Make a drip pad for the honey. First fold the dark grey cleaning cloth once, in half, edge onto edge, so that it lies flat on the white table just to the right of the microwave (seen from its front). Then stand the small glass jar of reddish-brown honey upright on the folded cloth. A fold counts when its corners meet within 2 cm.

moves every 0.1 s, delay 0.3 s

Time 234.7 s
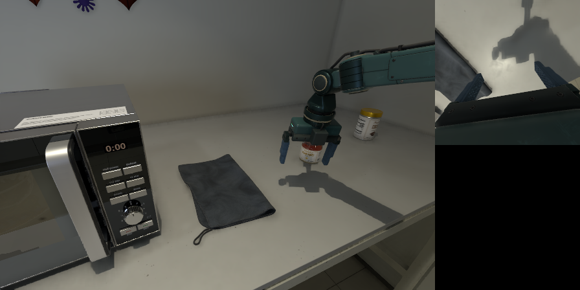C528 R562579376498599512600502497110

R531504523503493499500
R525505524503494499500
R520506524502495499500
R514506525502495500500
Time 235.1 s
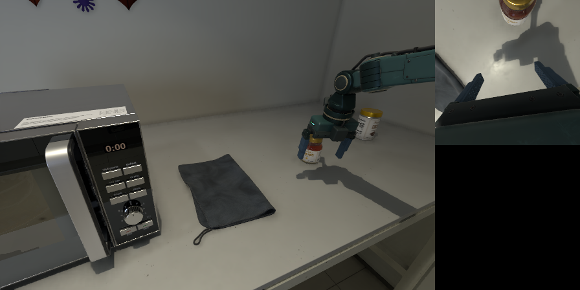C528 R579581387497599516600502508110

R510506525502495500500
R507505524502496500500
R504505520501497500500
R503503512
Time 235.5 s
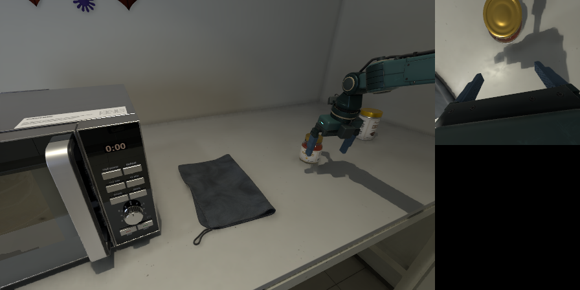C528 R588583396496598519599500516110

hold
hold
hold
R499501502
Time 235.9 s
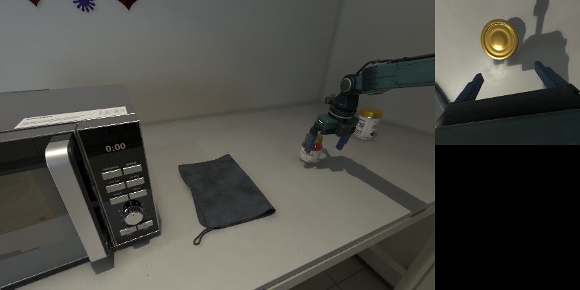C528 R590585404495598520598500521110

R499502506
R498504509
R498505511
R498507513
R498508514
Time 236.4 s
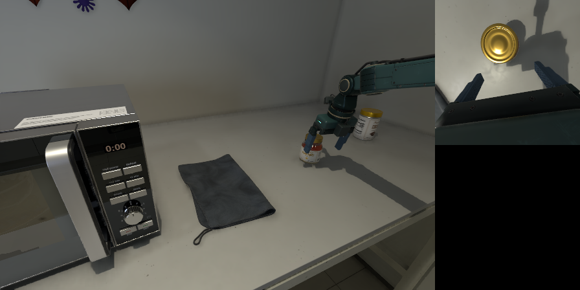C528 R590585406495598520598500521110

R498508515
R498509515
R498510515
R497510514
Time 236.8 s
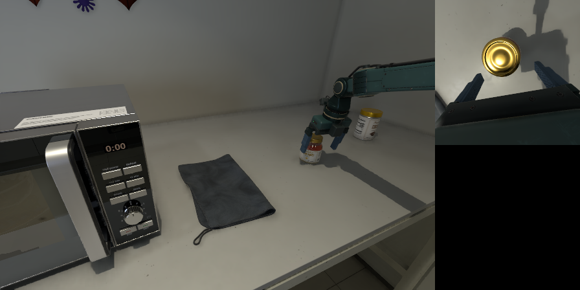C528 R589588411495598520598500521110

R497509512
R498508511
R499507509
R499506507
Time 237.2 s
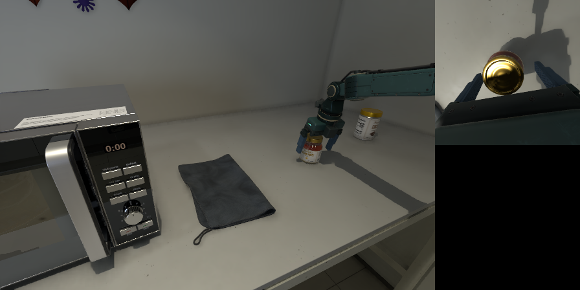C528 R588592417495598520598500521110

R499503504
hold
hold
R500500500500500500460
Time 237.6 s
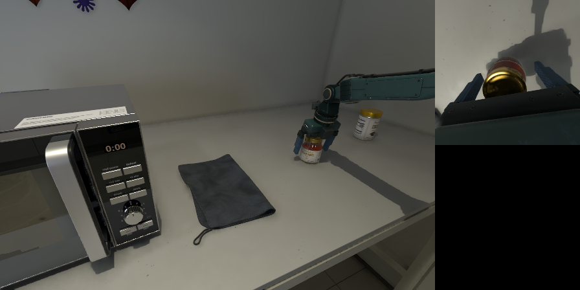C528 R587594420495598520598500521110

R500500500500500500460
R500500500500500500460
hold
R500500500500500500460
R500500500500500500460
R500500500500500500490
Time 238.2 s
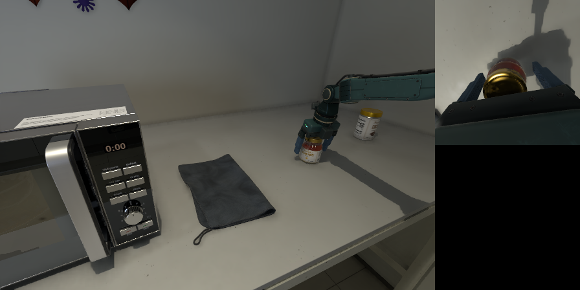C528 R587594420495598520598500521091

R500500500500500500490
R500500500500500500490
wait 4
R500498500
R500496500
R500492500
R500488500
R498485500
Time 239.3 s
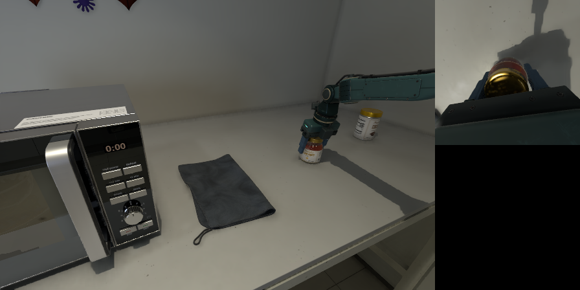C528 R587594420496598520598500521069

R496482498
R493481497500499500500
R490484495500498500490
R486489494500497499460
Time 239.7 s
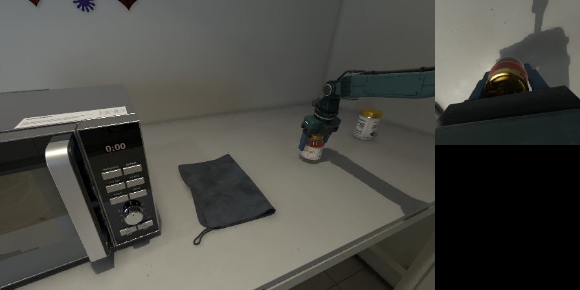C528 R587590420496598520598500521070

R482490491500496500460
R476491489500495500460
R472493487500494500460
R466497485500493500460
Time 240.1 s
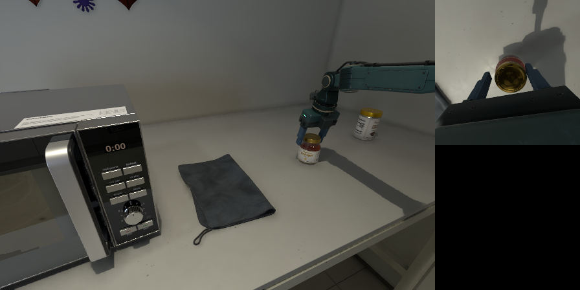C528 R582584418495598520597500524074

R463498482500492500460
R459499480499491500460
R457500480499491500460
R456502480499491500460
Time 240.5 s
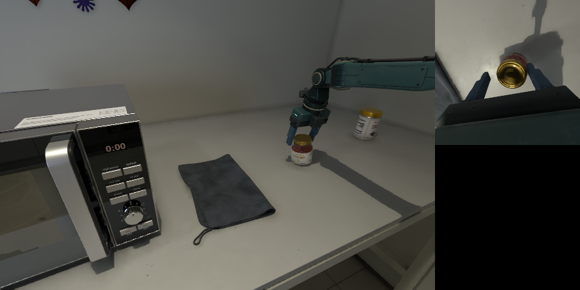C528 R571582413494598520595500532080

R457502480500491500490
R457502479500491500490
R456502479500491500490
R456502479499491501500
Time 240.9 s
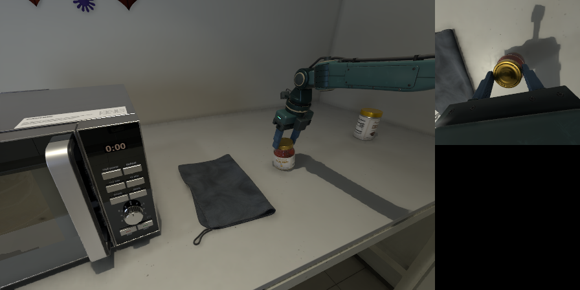C528 R554581405491598519590499543060

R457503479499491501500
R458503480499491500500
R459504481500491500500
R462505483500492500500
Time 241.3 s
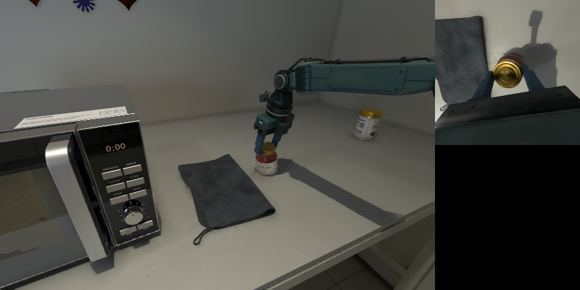C528 R537581397489598518584500554060

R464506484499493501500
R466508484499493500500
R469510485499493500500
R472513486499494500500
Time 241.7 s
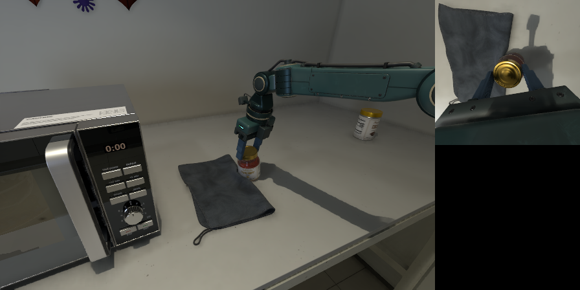C528 R522581389487598517578499563060

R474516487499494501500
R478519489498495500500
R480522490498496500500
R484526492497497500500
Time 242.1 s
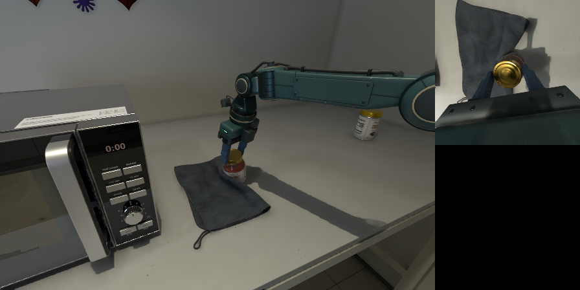C528 R511581384486598517572499569060

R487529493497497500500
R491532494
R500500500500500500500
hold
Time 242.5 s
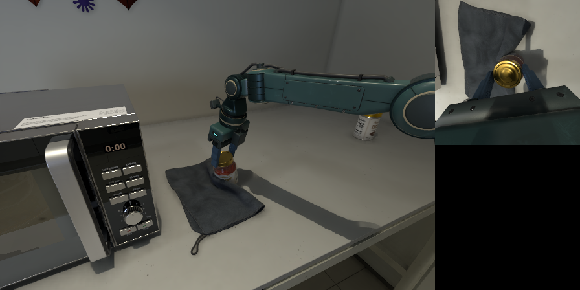C528 R504581381485597518569498572060

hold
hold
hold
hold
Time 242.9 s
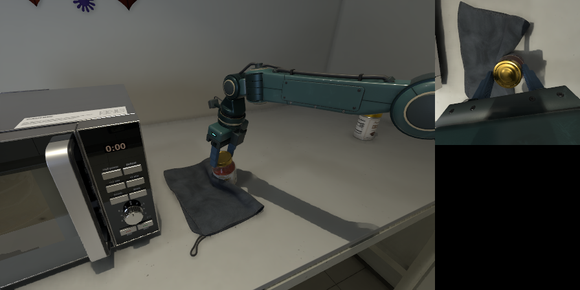C528 R504581381485597518569497573060

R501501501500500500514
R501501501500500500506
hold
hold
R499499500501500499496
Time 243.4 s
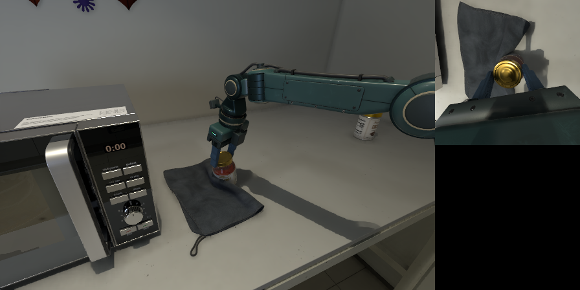C528 R504581381484597517569498573060

hold
hold
hold
hold
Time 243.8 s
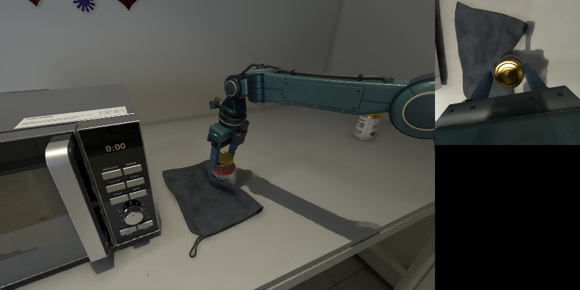C528 R504581381485597518569497573066

hold
R500500500500500500505
hold
hold
hold
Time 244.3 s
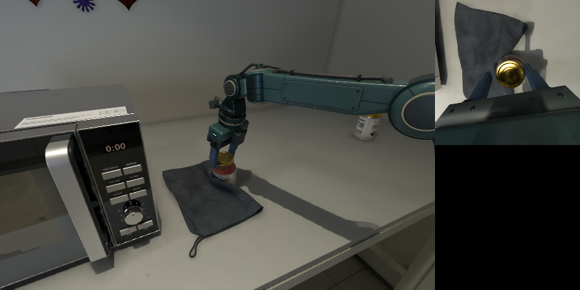C528 R504581381485597518569497573070

R500500499500500500505
hold
R500500500500500500505
hold
R500500500500500500505
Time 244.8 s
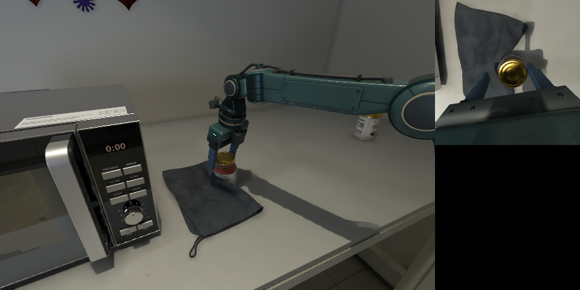C528 R504581381485597518569497573080

hold
R500500500500500500505
hold
hold
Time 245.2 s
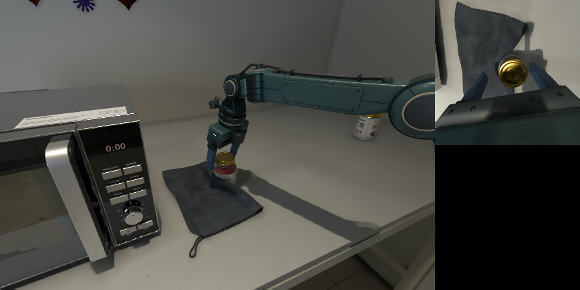C528 R504581381485597518569497573090

hold
R500500500500500500505
hold
R500500500500500500505
hold
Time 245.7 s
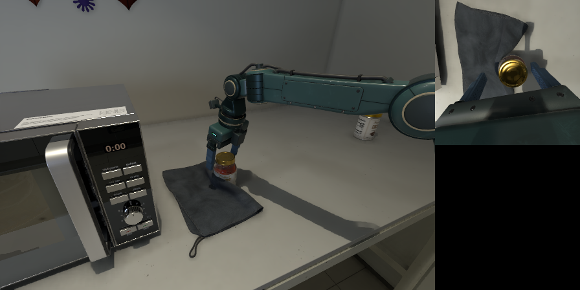C528 R504581381485597518569497573095

hold
hold
R500500500500500500505
hold
hold
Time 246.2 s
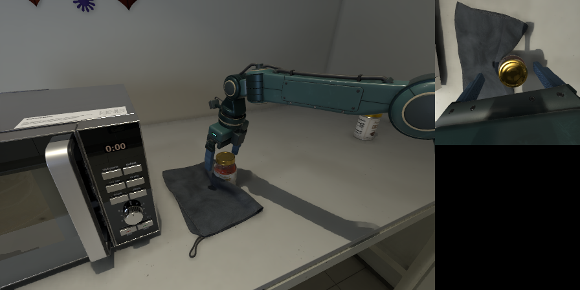C528 R504581381485597518569497573105

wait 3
R501502501
R502505501499501500500
R503508501
R503509502
R504510503499500500500
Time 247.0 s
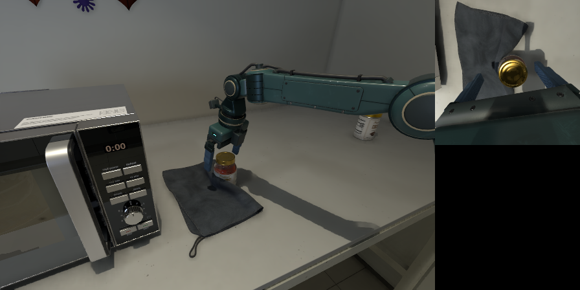C528 R504581381485597518569497573110

R504510503498500500500
R504510502
R503509501499501500500
R503508501
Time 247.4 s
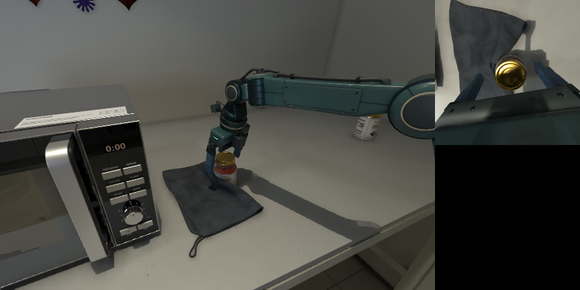C528 R505585382485597517569498572110

R502507502
R501504501499500500500
hold
R500500500
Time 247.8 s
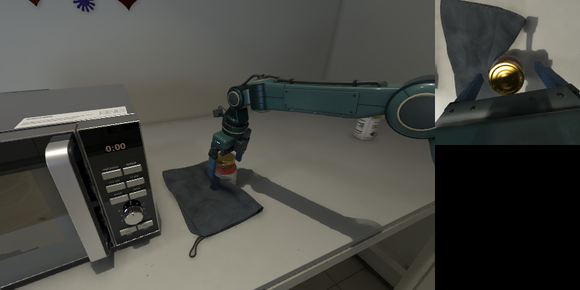C528 R507588383485598515570499571110

R501500500500500500460
R501500500500500500460
R500500500500500500460
hold
